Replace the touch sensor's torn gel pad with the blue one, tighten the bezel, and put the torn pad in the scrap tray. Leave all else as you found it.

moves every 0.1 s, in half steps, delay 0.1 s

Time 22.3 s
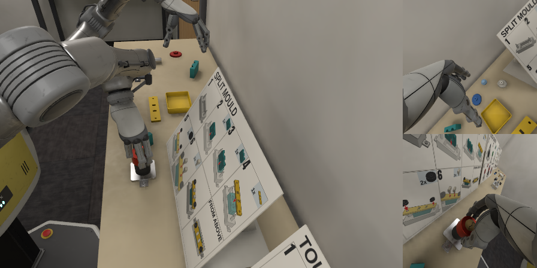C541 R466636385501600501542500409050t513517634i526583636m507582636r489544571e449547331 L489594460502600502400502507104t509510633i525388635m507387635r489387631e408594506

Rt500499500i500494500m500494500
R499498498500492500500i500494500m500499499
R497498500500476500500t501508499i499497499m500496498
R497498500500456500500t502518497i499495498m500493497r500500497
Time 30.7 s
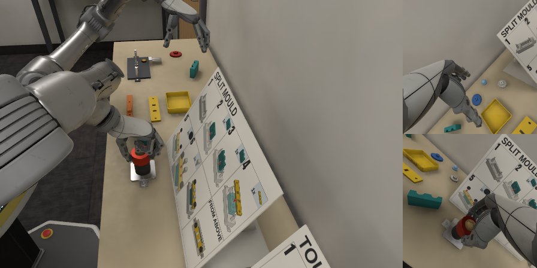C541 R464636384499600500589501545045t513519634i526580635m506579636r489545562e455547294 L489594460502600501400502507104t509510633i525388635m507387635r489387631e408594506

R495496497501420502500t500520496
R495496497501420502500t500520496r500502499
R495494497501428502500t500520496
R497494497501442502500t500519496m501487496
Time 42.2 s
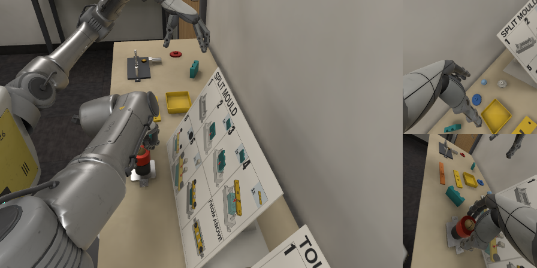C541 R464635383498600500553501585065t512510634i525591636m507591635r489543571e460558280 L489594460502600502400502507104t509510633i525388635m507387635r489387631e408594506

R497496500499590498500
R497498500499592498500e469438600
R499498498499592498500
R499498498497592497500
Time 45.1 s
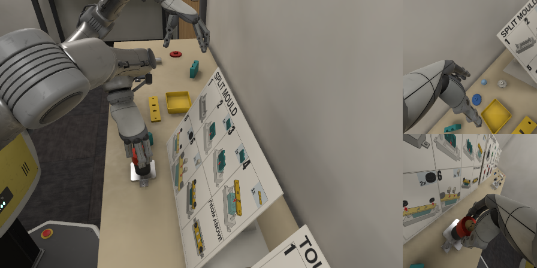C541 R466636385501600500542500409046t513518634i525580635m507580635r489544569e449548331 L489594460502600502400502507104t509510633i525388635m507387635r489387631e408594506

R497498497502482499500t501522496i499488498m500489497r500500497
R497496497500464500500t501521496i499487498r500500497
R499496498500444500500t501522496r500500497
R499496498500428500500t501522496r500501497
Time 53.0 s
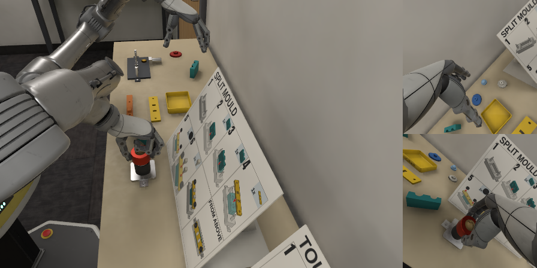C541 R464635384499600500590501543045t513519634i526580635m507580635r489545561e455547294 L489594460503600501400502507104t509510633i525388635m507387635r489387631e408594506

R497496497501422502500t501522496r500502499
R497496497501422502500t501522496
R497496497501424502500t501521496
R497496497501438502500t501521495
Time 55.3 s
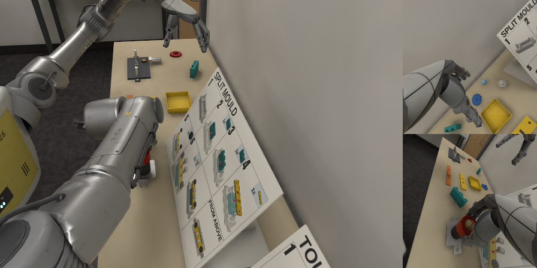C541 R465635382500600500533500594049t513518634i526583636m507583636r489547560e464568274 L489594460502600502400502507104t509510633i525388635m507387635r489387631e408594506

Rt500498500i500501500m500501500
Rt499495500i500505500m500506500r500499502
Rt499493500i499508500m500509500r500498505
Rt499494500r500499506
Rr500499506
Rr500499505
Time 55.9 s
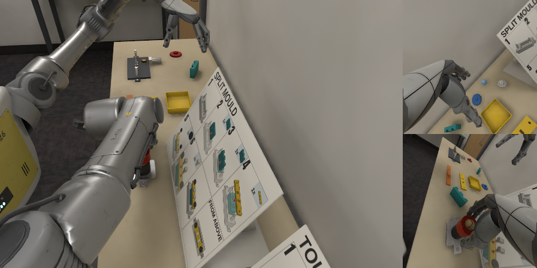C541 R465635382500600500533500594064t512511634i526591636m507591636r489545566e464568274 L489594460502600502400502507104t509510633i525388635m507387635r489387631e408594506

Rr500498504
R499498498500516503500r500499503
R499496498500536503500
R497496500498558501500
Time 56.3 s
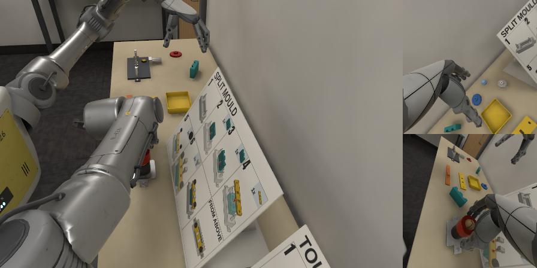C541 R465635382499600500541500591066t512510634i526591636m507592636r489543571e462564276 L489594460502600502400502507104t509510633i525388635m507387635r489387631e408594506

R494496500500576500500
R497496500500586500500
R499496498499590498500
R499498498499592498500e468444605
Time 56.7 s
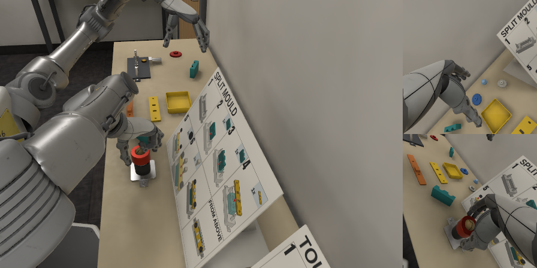C541 R464635383498600501583501556066t512510634i525591636m507592636r489544571e456549291 L488594460502600502400502507104t509510633i525388635m507387635r489387631e408594506

R497500500499592498500
R497500500497592497500
R497500497496592498500
R497500497497592500500
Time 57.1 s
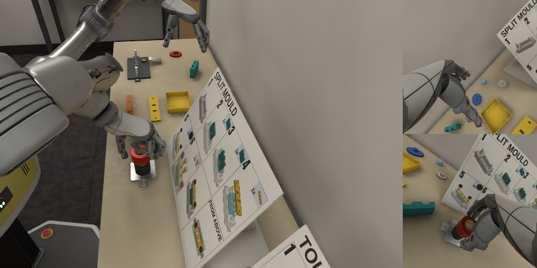C541 R465635384499600502600501491066t512510634i525591636m507592636r489544571e450542311 L489594460502600502400502507104t509510633i525388635m507387635r489387631e408594506

R497500500499592498500e483506585
R497500500499590498500
R497500500497590500500
R499500498498578501500
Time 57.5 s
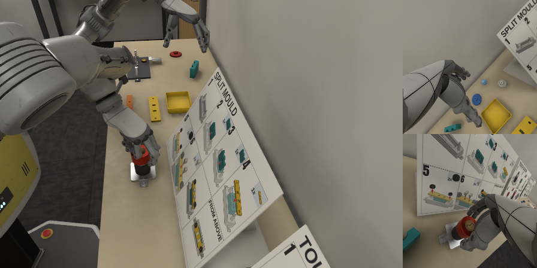C541 R465635385501600502572501431066t512510634i525591636m507592636r489544571e448545326 L488594460502600502400502507104t509510633i525388635m507387635r489387631e408594506

R497500497498558501500
R497500497500534500500
R497498500500514500500
hold
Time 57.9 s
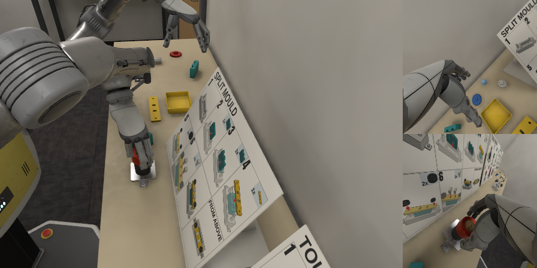C541 R466635385501600501542500409066t512510634i525591636m507592636r489544571e448548330 L489594460502600502400502507104t509510633i525388635m507387635r489387631e408594506

hold
Rm500499500
Rt501503500i500497500m500496500
Rt501504500i500496500m500495500
Rt501504500i500496500m500495500
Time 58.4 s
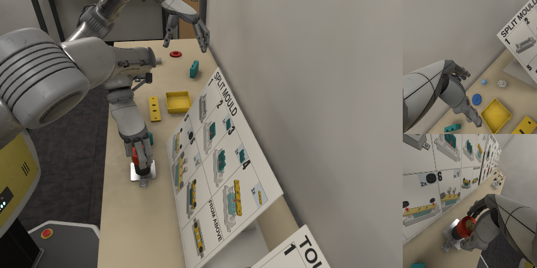C541 R466635385501600501542500409062t512511634i525590636m507590636r489544571e448548330 L489594460502600502400502507104t509510633i525388635m507387635r489387631e408594506

Rt501504500i500495500m500494500
Rt501504500i500495500m500494500
Rt501504500i500495500m500494500
Rt501504500i500494500m500494500
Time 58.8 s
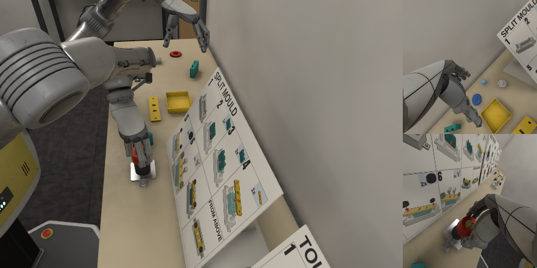C541 R466635385501600501542500409051t513516634i525584636m507582636r489544571e448548330 L489594460502600502400502507104t509510633i525388635m507387635r489387631e408594506

Rt501504500i500494500m500499500
R497498497500488500500t500501500i500499500m500498499
R497498497500472500500t501509499i500496499m500494498r500500499e495490494
R496498498500452500500t501518497i499492498m499490497r500500497
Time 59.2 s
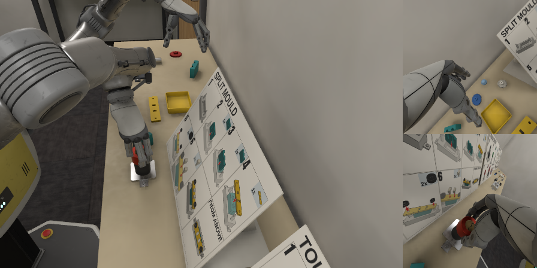C541 R466635385500600501548500412048t513517634i526581636m507581636r489544571e448546329 L489594460502600502400502507104t509510633i525388635m507387635r489387631e408594506

R497498500502432499500t502523496i499489498m499489497
R499498498502422499500t501522496r500500497
R497496497500420500500t502522496i499488498m500488497r500500497
R499496498500422500500t501522496r500500497e508488441
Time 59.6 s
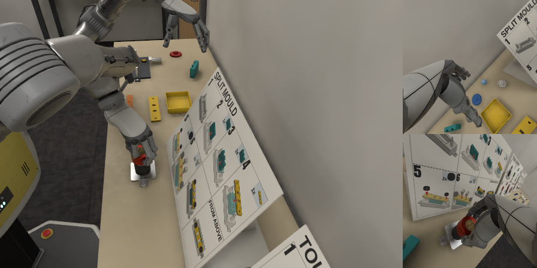C541 R465635385500600501584500446045t513519634i526580636m506580635r489544568e449543320 L488594460502600501400502507104t509510633i525388635m507387635r489387631e408594506

R499496498500422500500t501522496r500500497
R497496497500422500500t501523495r500501497
R497496497501422502500t501523495r500501497
R497496497501420502500t501523495r500501497
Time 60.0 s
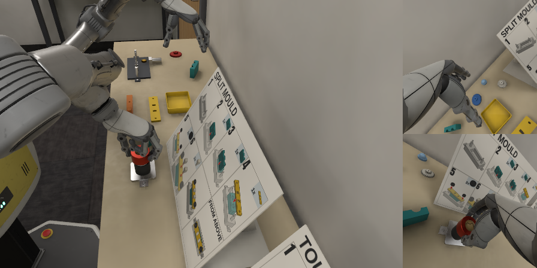C541 R465635384499600500600501501045t513519634i526580636m507580636r489544564e452543305 L489594460502600501400502507104t509510633i525388635m507387635r489387631e408594506

R497496497503420500500t501522495e522528414
R497496497503422500500t501522495r500501498
R497494497501422502500t501522495
R497494497501422502500t501522495r500502499
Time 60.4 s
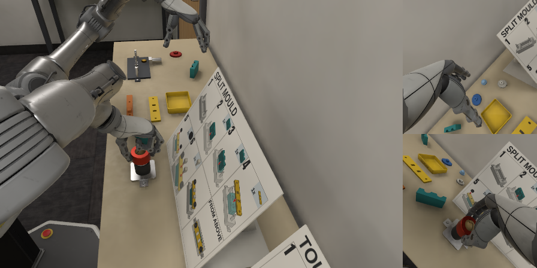C541 R464635384499600500583501556045t513519634i526580636m507580636r489545561e457551287 L489594460503600501400502507104t509510633i525388635m507387635r489387631e408594506

R497494497501422502500t501522495
R497494497501432502500t501522495
R497494497503448503500t501521495i498487497m500487496
R497494497503470503500t501521495
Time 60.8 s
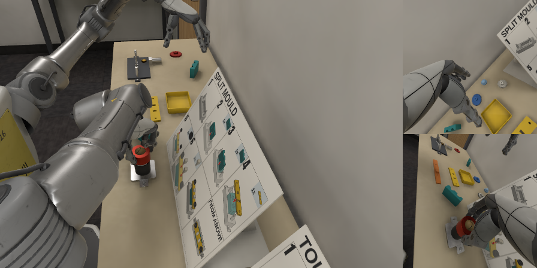C541 R464635383500600499543501590045t513520634i526580636m507580636r489547560e463565276 L489594460502600501400502507104t509510633i525388635m507387635r489387631e408594506

R497496497501488502500t501521495
Rt501521495
R497494497t501521495
R497498497500500500500t501522496
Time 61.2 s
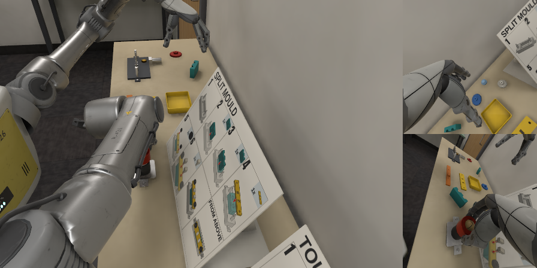C541 R465635383500600500534500594045t513519634i526580636m507580636r489547560e464568274 L489594460502600501400502507104t509510633i525388635m507387635r489387631e408594506

Rt500521496
Rt500522496
Rt500522496
Rt500522496
R499498498500500500500t500522496
Rt500522495
R497498497t500522496
Rt500522496m500488497
R499498498500500500500t500522496
Rt500522496
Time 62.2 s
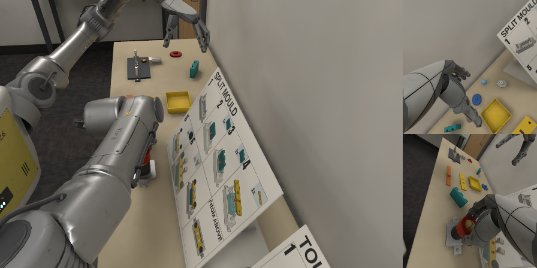C541 R465635383500600500533500594045t513519634i526580635m507580636r489547560e464568275 L489594460502600502400502507104t509510633i525388635m507387635r489387631e408594506

Rt500522495
Rt500522495
Rt500516498i499492499m500492498
Rt500505500i500498500m500498500
Rt500499500i500501500m500501500
hold
Rt500499500i500501500m500501500
hold
Rt500497500i500503500m500503500
Rt499495500i500507500m500508500r500498504
Rt499493500i500509500m500510500r500499505
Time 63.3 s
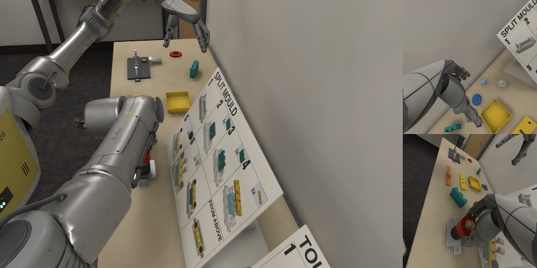C541 R465635383500600500533500594055t513514634i526585636m507585636r489547561e464568275 L489594460502600502400502507104t509510633i525388635m507387635r489387631e408594506

Rt499496500m500507500r500499506
Rm500503499r500499506
hold
R499498498500506500500r500498504
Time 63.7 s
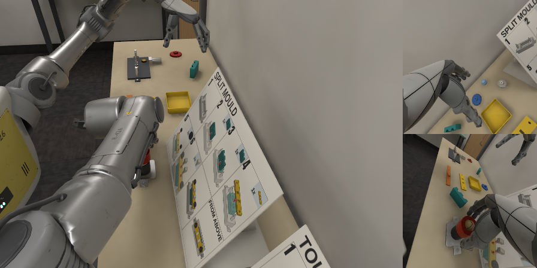C541 R465635383500600500533500594065t512510634i526591636m507592635r489545569e464568275 L489594460502600502400502507104t509510633i525388635m507387635r489387631e408594506

R497496497500524503500
R497496497500544503500
R496498498498566501500
R496498498500582500500
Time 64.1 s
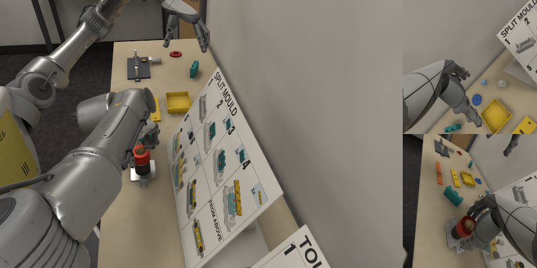C541 R464635383498600500560501580065t512510634i526591636m507592635r489543571e460558280 L489594460502600502400502507104t509510633i525388635m507387635r489387631e408594506

R497498500499588498500
R497498500499590498500e469438600
R499498498499592498500
R499498498499592498500
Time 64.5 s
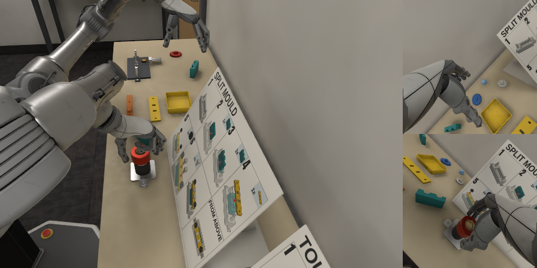C541 R464635384498600502596502526065t512510634i526591636m507592635r489543571e454545298 L489594460502600502400502507104t509510633i525388635m507387635r489387631e408594506

R499498498497592497500
R497500500496590498500e476490599
R496500498497590500500
R496500498499592498500
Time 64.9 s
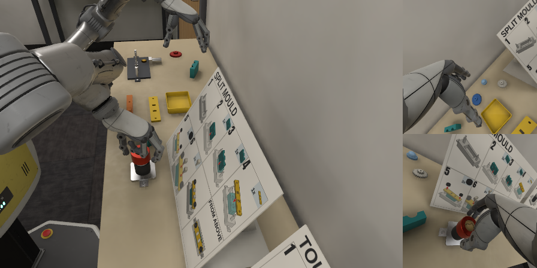C541 R465635385500600502592501461065t512510634i526591636m507592635r489543571e449542317 L489594460502600502400502507104t509510633i525388635m507387635r489387631e408594506

R499500498499592498500
R499500498498586501500
R497500500498570501500e502522543
R497500497498550501500
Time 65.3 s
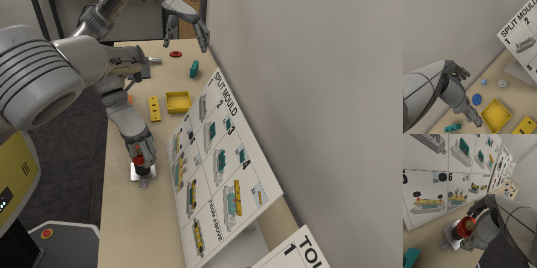C541 R466635385501600501552501415065t512510634i526591636m507592635r489543571e448546329 L489594460502600502400502507104t509510633i525388635m507387635r489387631e408594506

R497500497500526500500
hold
hold
Rt500499500
Rt500502500i500497500m500496500
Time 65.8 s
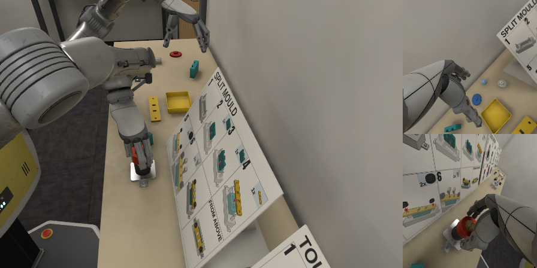C541 R466635385501600501542500409066t512510634i526591636m507592635r489543571e448547330 L489594460502600502400502507104t509510633i525388635m507387635r489387631e408594506

Rt501504500i500496500m500495500
Ri500496500m500495500
Rt501504500i500495500m500495500
Rt501504500i500495500m500495500
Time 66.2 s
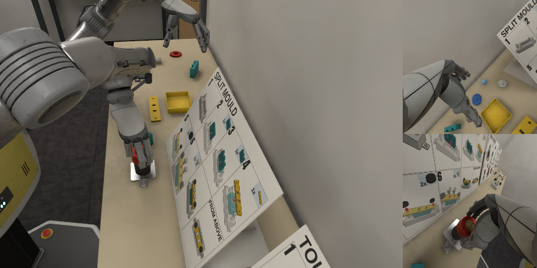C541 R466635385501600501542501409056t513514634i526587636m507586635r489543571e448547330 L489594460502600502400502507104t509510633i525388635m507387635r489387631e408594506

Ri500495500m500495500
Rt501504500i500494500m500495500
Rt501504500i500494500m500495500
Rt500499500i500494500m500499500
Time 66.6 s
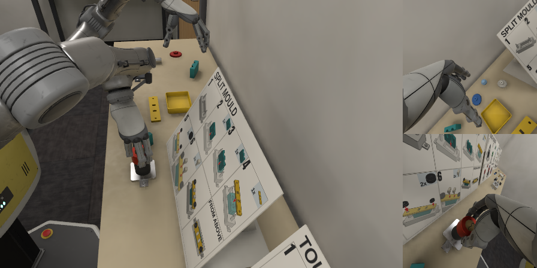C541 R466635385501600501542500409048t513517634i526580636m507580636r489543571e448547330 L489594460502600502400502507104t509510633i525388635m507387635r489387631e408594506

Rt500505499i499497499m500498499
Rt501515498i499494498m500494498r500501498
Rt502523496i498490498m500490497r500500497
R497498500500490500500t502522496i499489498r500500497
R499496498500474500500t502523496i499488498m500489497r500500497
R499496498500454500500t501522495r500500497
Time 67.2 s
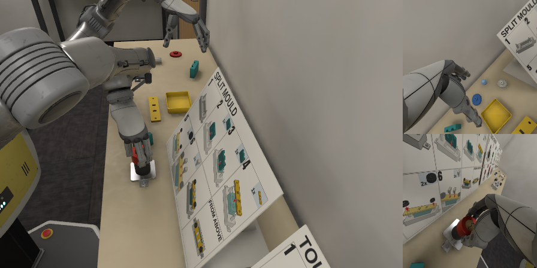C541 R466635385501600501547500412045t513519634i526580635m507580635r489543568e448547329 L489594460502600502400502507104t509510633i525388635m507387635r489387631e408594506

R499496498500434500500t501522495r500500497
R499496498500424500500t501522495r500501497e499478459
R499496498502422499500t501522495r500501497
R496496498502422499500t501523496r500501497
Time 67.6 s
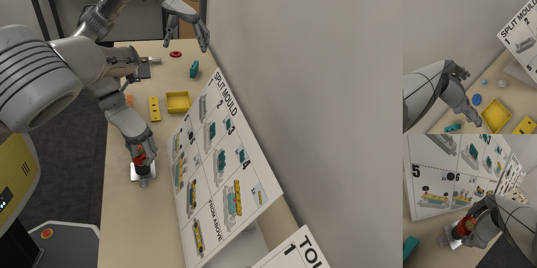C541 R465635385500600501583500444045t513518634i526579635m507579635r489544564e448543320 L489594460502600501400502507104t509510633i525388635m507387635r489387631e408594506

R496496498500422500500t501522496
R499496498500420500500t501522496r500501498
R497496497501422502500t501522495
R497496497501422502500t501522495r499502499e521520417
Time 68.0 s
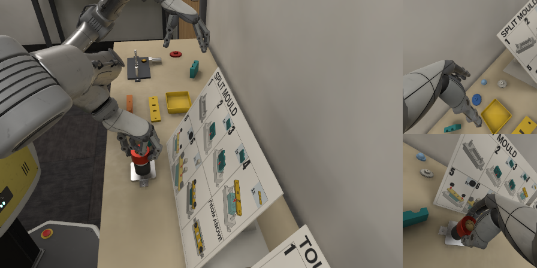C541 R465635385500600500600500500045t513518634i526579636m507579635r489545561e452543305 L489594460502600501400502507104t509510633i525388635m507387635r489387631e408594506

R497498497503422500500t501522496
R496498498503422500500t501522496
R497498497501422502500t501522496
R497498497501422502500t501522496
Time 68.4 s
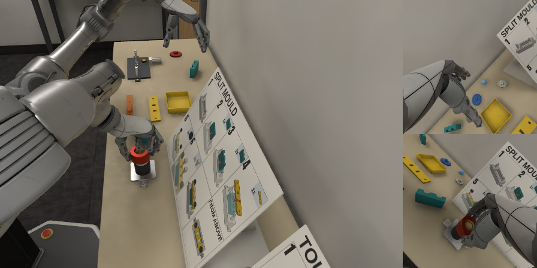C541 R464634384500600500583500555045t513519634i526579636m507580635r488547560e457551287 L489594460503600501400502507104t509510633i525388635m507387635r489387631e408594506

R497498497501422502500t501522495
R499498498501432502500t501522495
R500498497503446503500t501522496i498487497
R499498498503468503500t501522496
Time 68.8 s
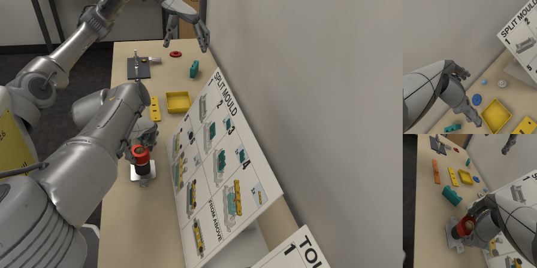C541 R464634383500600499544501590045t513519634i526579636m507580635r488547560e463565276 L489594460502600501400502507104t509510633i525388635m507387635r489387631e408594506

Rt501522496e506520492
R497498497500498503500t501522496
Rt501522496i498488498
Rt501522496
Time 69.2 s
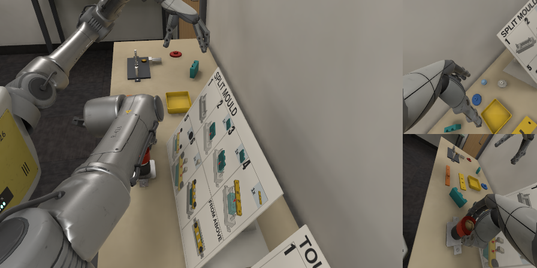C541 R465634382499600500534501594045t513519634i526579635m507580635r488547560e464567275 L489594460502600501400502507104t509510633i525388635m507387635r489387631e408594506

Rt501522495
R497496497t501522495
R497494500t501522496
R497488500t501521496i498487497
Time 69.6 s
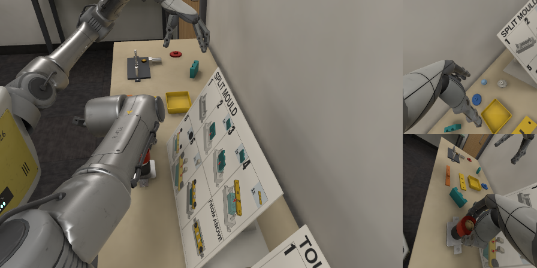C541 R465634382499600500534501594045t513519634i526580636m507580635r488547560e464567275 L489594460502600502400502507104t509510633i525388635m507387635r489387631e408594506

R497484497t501521496
R499482498t501522496
R499482498t501522496
R497482497t501522496
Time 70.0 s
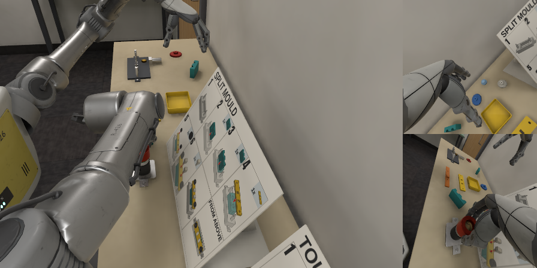C541 R465631383498600500534501594045t513519634i526579635m507579635r488547560e463566274 L489594460502600502400502507104t509510633i525388635m507387635r489387631e408594506

R497482497t501522495
R497482500t501523495
R497482500t501523495
R499482498t501522496
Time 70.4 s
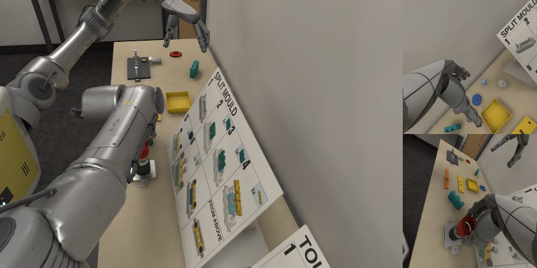C541 R464628382498600500535501594045t513518634i526579635m507579635r488547560e462565274 L489594460502600502400502507104t509510633i525388635m507387635r489387631e408594506

R499482498t501522496
R499482498t501522496
R499482498t501522495
R499484498t501523495
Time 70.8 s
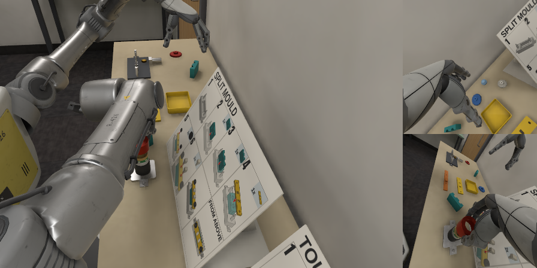C541 R465624382498600499535501594045t513518634i526579635m507579635r488547560e462564274 L489594460502600502400502507104t509510633i525388635m507387635r489387631e408594506

R496486498t501523496
R496488498t501522496
Rt501522496
R499496498t501523495
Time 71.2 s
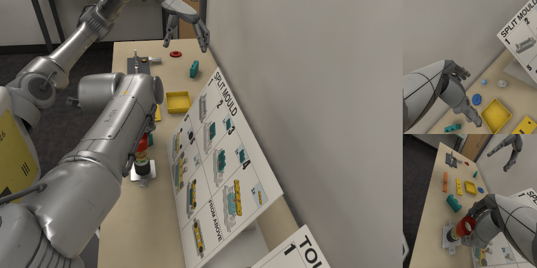C541 R465622382498600500535501594045t513518634i526579635m507579635r488547560e461563274 L489594460502600502400502507104t509510633i525388635m507387635r489387631e408594506

Rt501523496
Rt501523496
Rt501523496
Rt501523495
Rt501523495
Rt501523495 Lr499511501
Rt501523495 Lr499545493
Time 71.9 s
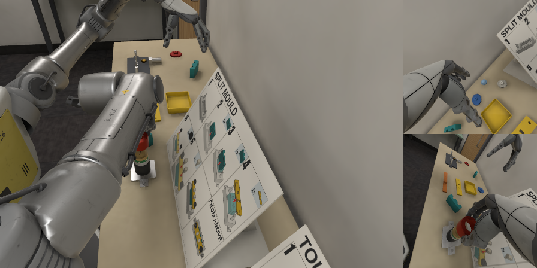C541 R465622382498600500535501594045t513518634i526579635m507579635r488547560e461563274 L489594460502600502400502507104t509510633i525388635m507387635r488389632e408594506

Rt501522495 Li501500500r500563468
Rt501522495 Lr501553444
Rt501522496i499488498 Lr502524450
Rt501523496
